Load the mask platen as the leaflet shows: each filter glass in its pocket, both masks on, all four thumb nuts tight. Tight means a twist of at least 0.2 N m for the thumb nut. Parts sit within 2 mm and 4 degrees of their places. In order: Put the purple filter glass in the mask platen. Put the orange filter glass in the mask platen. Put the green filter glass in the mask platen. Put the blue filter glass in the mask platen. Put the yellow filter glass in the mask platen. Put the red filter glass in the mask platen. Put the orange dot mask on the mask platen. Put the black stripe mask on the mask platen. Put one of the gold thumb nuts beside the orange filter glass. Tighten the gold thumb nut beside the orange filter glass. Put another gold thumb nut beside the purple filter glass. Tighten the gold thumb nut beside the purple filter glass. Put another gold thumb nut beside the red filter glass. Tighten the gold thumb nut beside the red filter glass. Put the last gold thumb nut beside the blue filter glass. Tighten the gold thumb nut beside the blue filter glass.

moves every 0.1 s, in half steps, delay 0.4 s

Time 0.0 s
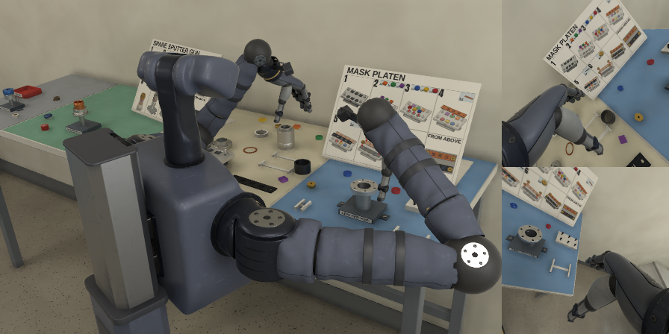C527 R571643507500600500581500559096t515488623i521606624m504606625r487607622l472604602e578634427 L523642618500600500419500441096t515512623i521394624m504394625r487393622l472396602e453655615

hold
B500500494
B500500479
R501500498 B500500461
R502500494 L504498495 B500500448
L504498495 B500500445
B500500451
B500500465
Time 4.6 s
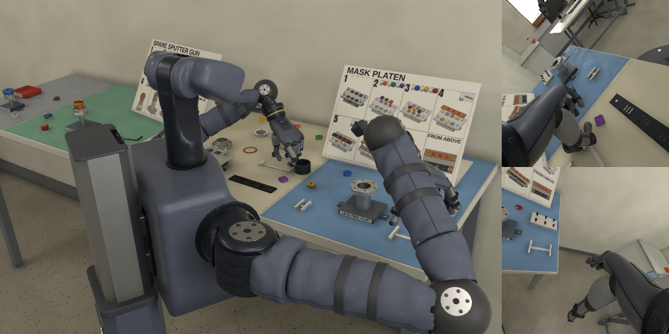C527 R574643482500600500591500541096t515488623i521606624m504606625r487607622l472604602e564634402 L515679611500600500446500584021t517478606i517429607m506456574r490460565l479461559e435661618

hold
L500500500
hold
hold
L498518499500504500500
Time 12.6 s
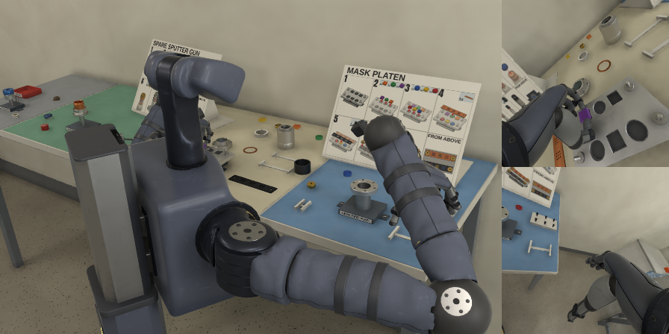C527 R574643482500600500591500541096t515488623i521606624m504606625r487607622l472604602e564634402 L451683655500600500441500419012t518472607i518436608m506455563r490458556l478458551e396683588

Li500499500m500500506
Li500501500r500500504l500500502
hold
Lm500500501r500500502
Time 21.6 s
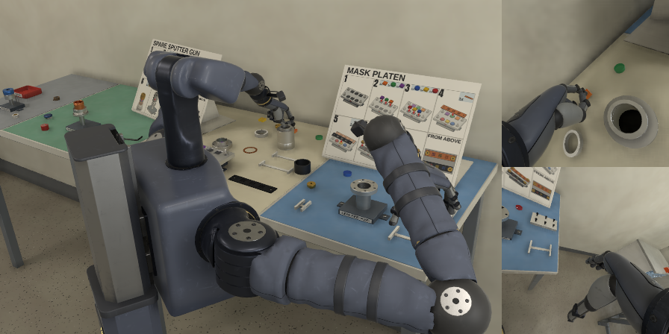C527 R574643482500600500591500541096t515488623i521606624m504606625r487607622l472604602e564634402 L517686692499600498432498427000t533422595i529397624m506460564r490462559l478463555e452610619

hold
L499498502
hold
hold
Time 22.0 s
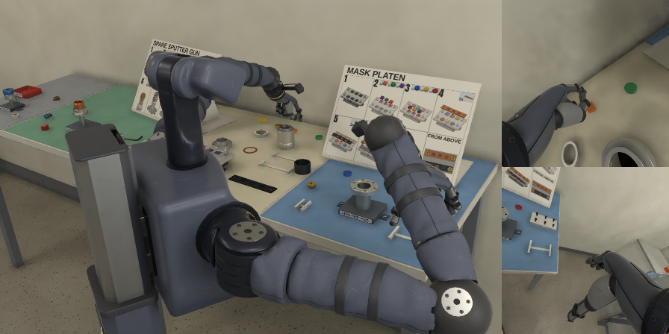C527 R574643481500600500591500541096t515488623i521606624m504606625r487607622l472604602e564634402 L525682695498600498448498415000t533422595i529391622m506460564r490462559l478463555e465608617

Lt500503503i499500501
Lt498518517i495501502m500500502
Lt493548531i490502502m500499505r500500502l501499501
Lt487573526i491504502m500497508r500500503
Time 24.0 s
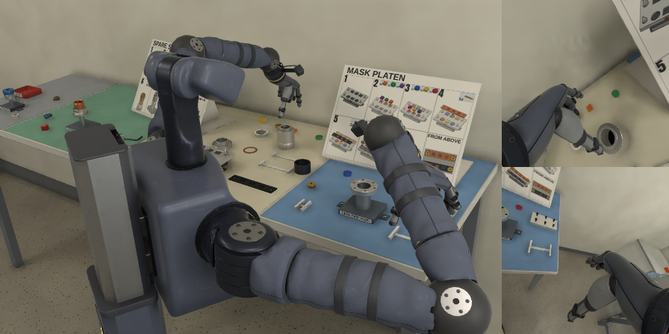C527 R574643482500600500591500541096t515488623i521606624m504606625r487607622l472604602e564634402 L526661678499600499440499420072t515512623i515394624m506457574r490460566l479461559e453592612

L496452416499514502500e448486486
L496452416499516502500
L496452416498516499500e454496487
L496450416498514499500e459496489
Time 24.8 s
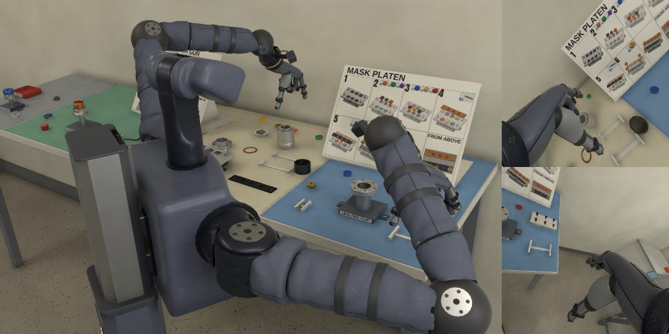C527 R574643481500600500591500541096t515488623i521606624m504606625r487607622l472604602e564634402 L524641643499600500425499434072t515512623i515394624m506457574r490460566l479461559e431579601

L495452420500514500500e481494486
L495452418498516501500
L496450416498516501500e491498495
L498450417498514499500e495498496
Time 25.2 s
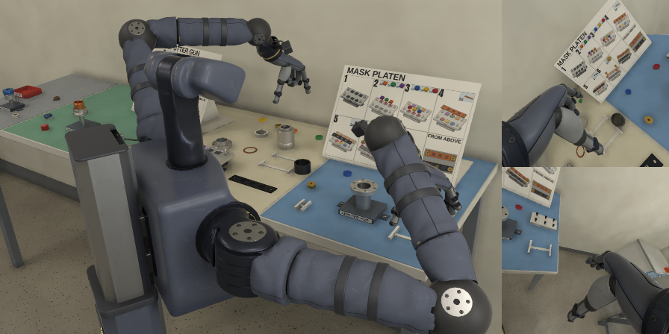C527 R574643481500600500591500541096t515488623i521606624m504606625r487607622l472604602e564634402 L523629623499600499417499444072t515512623i515394624m506457574r490460566l479461559e424577598

L497450418498514499500e497490489
L496462437500512500500e502492492
L498482468e502500501
hold
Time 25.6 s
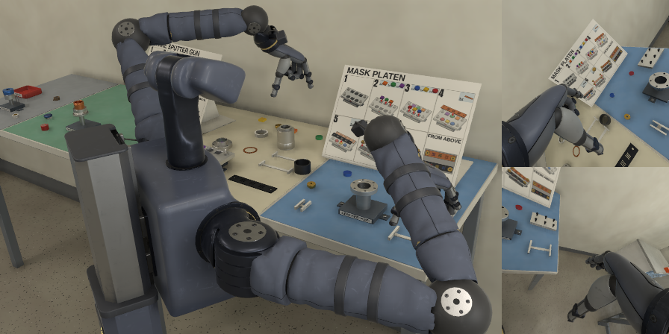C527 R574643481500600500591500541096t515488623i521606624m504606625r487607622l472604602e564634402 L522618604499600499411499454072t515512623i515394624m506457574r490460566l479461559e421576595

hold
hold
hold
hold
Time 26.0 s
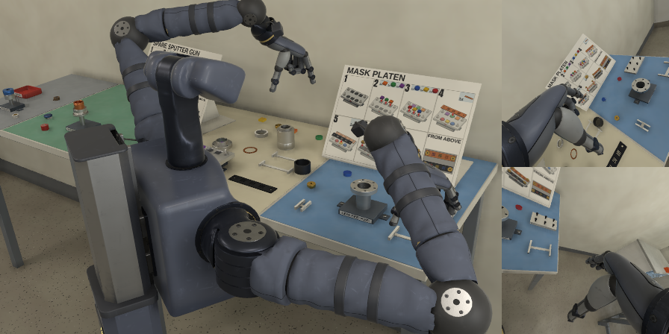C527 R574643481500600500591500541096t515488623i521606624m504606625r487607622l472604602e564634402 L522611593499600500409499460072t515512623i515394624m506457574r490460566l479461559e421575594

hold
hold
hold
hold
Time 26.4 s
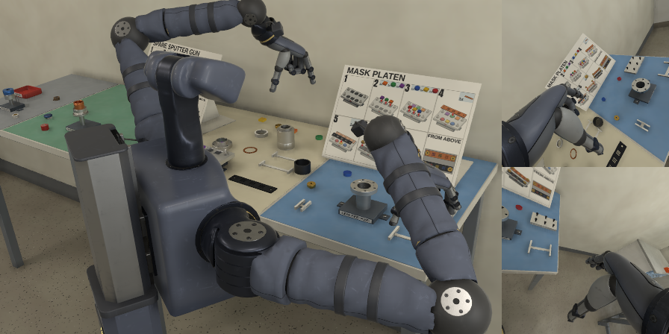C527 R574643481500600500591500541096t515488623i521606624m504606625r487607622l472604602e564634402 L522611593499600499409499460072t515512623i515394624m506457574r490460566l479461559e421575594

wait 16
L499498502
L496494514499496498500
L491486535500492494500
L482478557501488488500
L472472579500484485500
L462472600498480483500
L453476618499476481500e455550519
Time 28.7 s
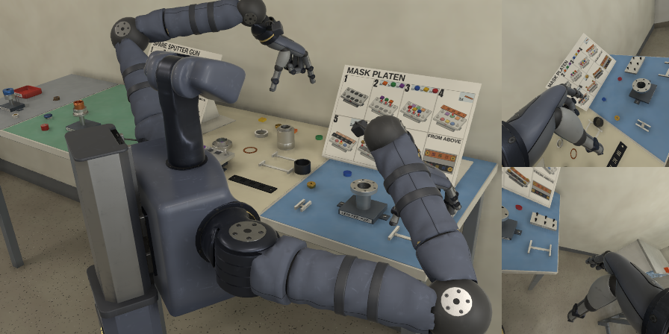C527 R574643481500600500591500541096t515488623i521606624m504606625r487607622l472604602e564634402 L522611595500600499409499458072t515512623i515394624m506457574r490460566l479461559e420575594

L441484631499472481500e455558521
L433496641497470481500e458570526
L427516646495470482500e464582532
L429540646492470485500e476590535
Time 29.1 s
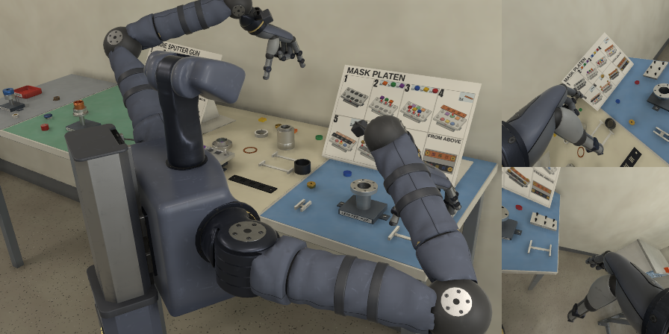C527 R574643481500600500591500541096t515488623i521606624m504606625r487607622l472604602e563634401 L516605612511599499415509448072t515512623i515394624m506457574r490460566l479461559e413583598

L436564642491472489500e492594537
L450586631489474495500e507596537
L468602616488476499500e523592537
L490612599489480503500e538588537
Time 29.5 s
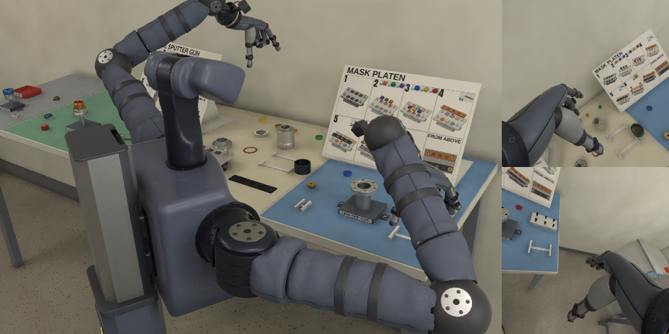C527 R574643481500600500591500541096t515488623i521606624m504606625r487607622l472604602e563634401 L502604642526597500430518431072t515512623i515394624m506457574r490460566l479461559e404598604

L511614580490486508500e552576537
L533608563491492512500e566568532
L549598547494494515500
L564584532497496518500e582546525
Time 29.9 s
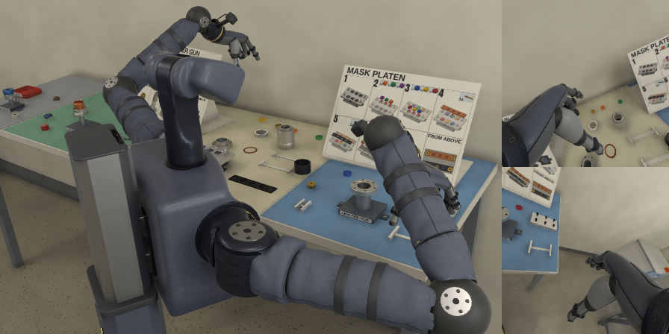C527 R574643482500600500591500541096t515488623i521606624m504606625r487607622l472604602e564634402 L491622671532595496446515417072t515512623i515394624m506457574r490460566l479461559e405620613

L569566521501500519500e578516519
L569542515505502518500e577504515
L566528508507504519500e573504507
L560514502510504517500e565498505
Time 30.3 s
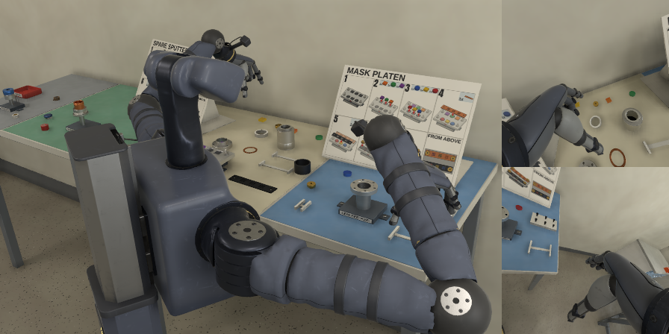C527 R574643482500600500591500541096t515488623i521606624m504606625r487607622l472604602e563634401 L497646685526596491452504412072t515512623i515394624m506457574r490460566l479461559e420636620

L551504502510502515500e555490503
L541498501509502513500e546488500
L532494498508502508500
L521496499507502506500
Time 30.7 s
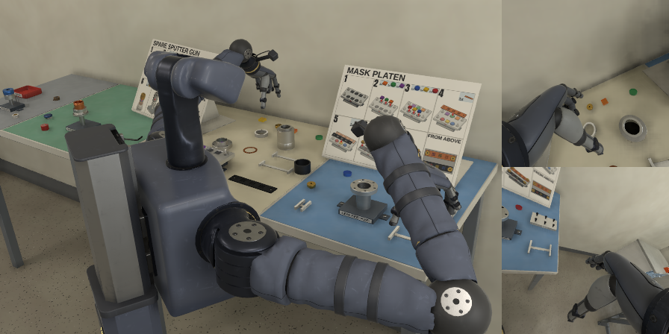C527 R574643482500600500591500541096t515488623i521606624m504606625r487607622l472604602e564634402 L512657689512599492450499413072t515512623i515394624m506457574r490460566l479461559e437638623

L510498501
hold
hold
hold
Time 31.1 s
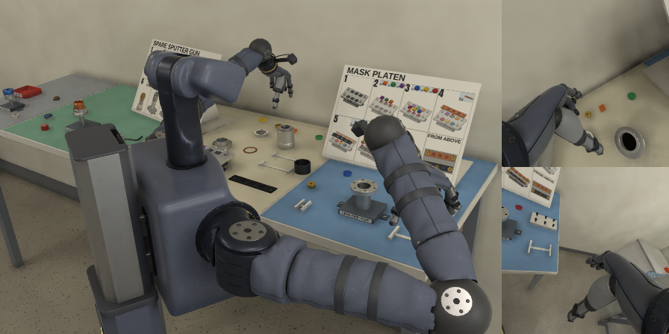C527 R574643482500600500591500541096t515488623i521606624m504606625r487607622l472604602e564634402 L521657689502600498449500414072t515512623i515394624m506457574r490460566l479461559e448636623

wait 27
L503508503t500495501i500504501
L506520510t500485501i500516501
L510538517t500484499i500517497
L515552523500498500500t500487495i500513493
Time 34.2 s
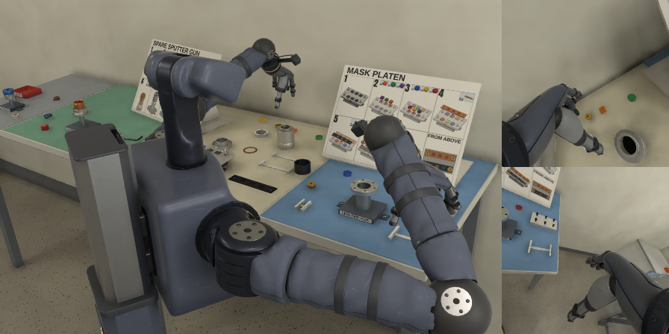C527 R574643482500600500591500541096t515488623i521606624m504606625r487607622l472604602e563634401 L522657689501600500448500414072t515512623i515394624m506457574r490460566l479461559e449636623

L517560528t500489488i501513483
L519564530t500489484i501511486
L515558527t501489488i501510492
L513548520t500495493i500503498
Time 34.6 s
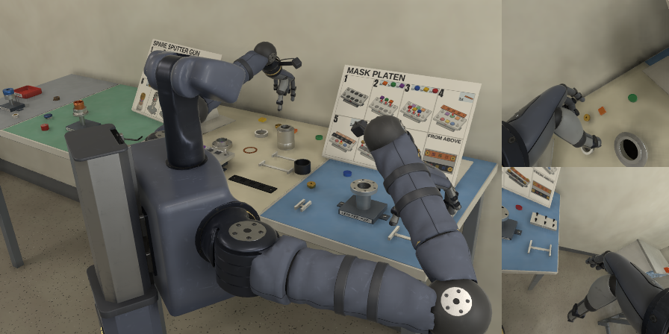C527 R574643481500600500591500541096t515488623i521606624m504606625r487607622l472604602e563634401 L523661691500600500448500414051t515499624i515410624m506457574r490460566l479461559e451638623

L508530515t500497498i500503500
L506518508i500501499
L503508505t500496500i500504499m500500498r500499499l500500499
Lt500499500i500501500m500499500r500499500l501500500
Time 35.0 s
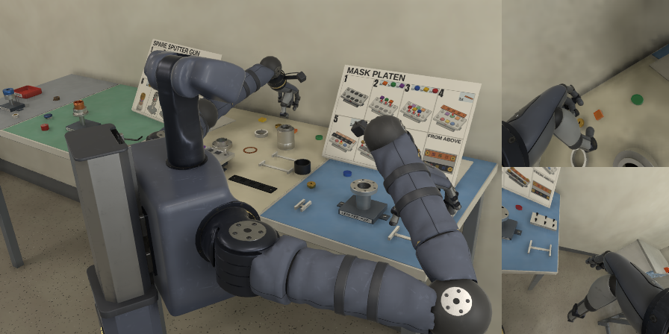C527 R574643482500600500591500541096t515488623i521606624m504606625r487607622l472604602e563634401 L527675698500600499449500414028t516484608i516425608m506457574r490460566l479461559e458641622

Lt500498500i500503500m500500499r500500499
Li500499500m500500501r500500501l500500501
Li500501500
L500500500i500498500
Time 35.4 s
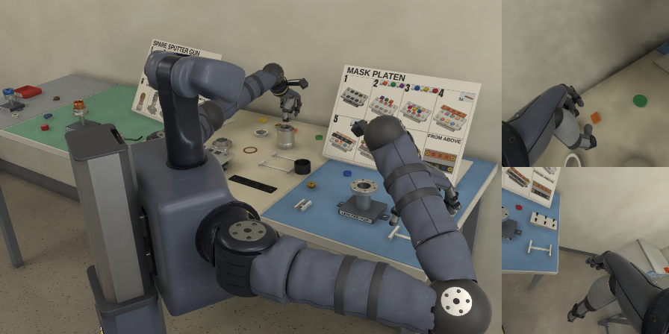C527 R574643482500600500591500541096t515488623i521606624m504606625r487607622l472604602e563634401 L529680700500600500449500414023t516481606i517428607m506457574r490460566l479461559e462642621

L500504500
L501518502500498500500
L501536502500496500500
L501548502
L501550502
L499538502
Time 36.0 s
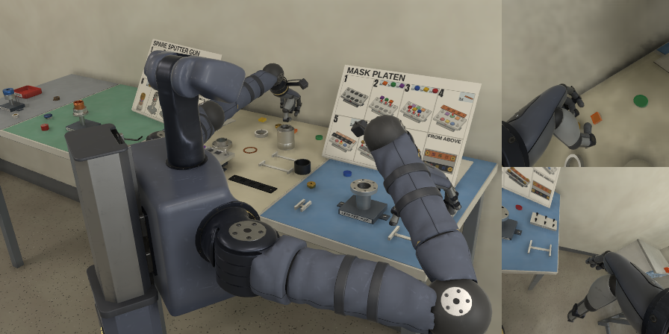C527 R574643482500600500591500541096t515488623i521606624m504606625r487607622l472604602e563634401 L529680700500600500449500414021t516478606i517428607m506456574r490460566l478461560e462642621

L500524500
hold
L500502500
hold
